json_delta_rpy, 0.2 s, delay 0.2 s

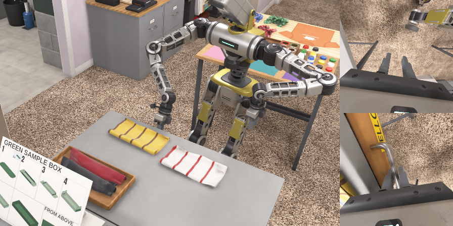R 511 -105 753, 41 7 -91, -89 -19 -42, 16. L 273 299 912, -11 -1 -99, -99 -5 11, 30. Base. Camera 1580 835 1952, -62 -51 -59, -66 75 5

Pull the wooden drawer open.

{"right": {"position": {"x": -4.4, "y": -1.2, "z": 0.7}}}
